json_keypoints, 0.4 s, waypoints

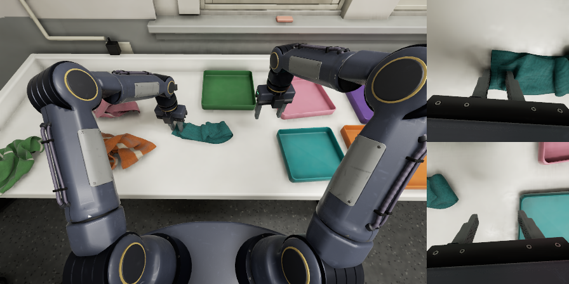R 528 -195 137, 0 0 -100, 9 -100 0, 70. L 562 154 14, -1 -8 -100, -23 -97 8, 27. Base. Head 0 56. Camera 44 0 682, 56 0 -83, 0 -100 0
{"right": {"points": [528.5, -195.2, 256.7, 523.9, -150.6, 136.7, 532.1, -239.8, 136.7]}, "left": {"points": [563.7, 163.2, 133.7, 556.5, 130.8, 16.0, 567.4, 176.5, 12.2]}, "base": [0.0, 0.0, 0.000], "head": [0.001, 0.979]}

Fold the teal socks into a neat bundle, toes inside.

{"right": {"points": [528.4, -195.3, 256.9, 523.9, -150.7, 137.0, 532.1, -239.9, 136.9]}, "left": {"points": [562.0, 157.5, 131.1, 555.9, 130.3, 12.9, 564.3, 165.8, 10.0]}, "base": [0.0, -0.2, 0.000], "head": [0.000, 0.979]}
